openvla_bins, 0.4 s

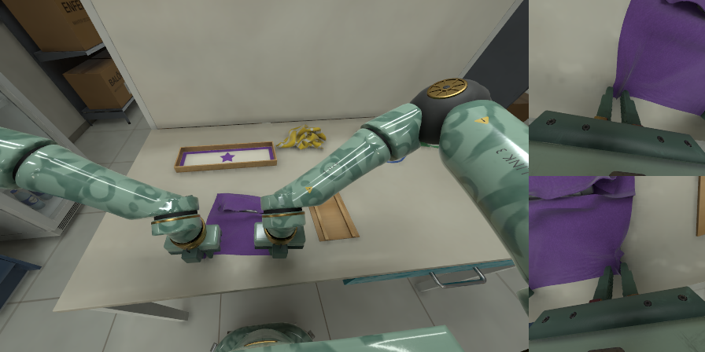R 33 201 482, 0 66 75, 100 0 1, 15. L -157 207 477, 0 66 76, 100 -5 4, 15. Base. Head -6 49. Camera 1308, 0 -66 -75

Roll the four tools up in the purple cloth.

124 128 128 128 128 128 17 130 128 128 128 128 128 16 128 128 128 128 128
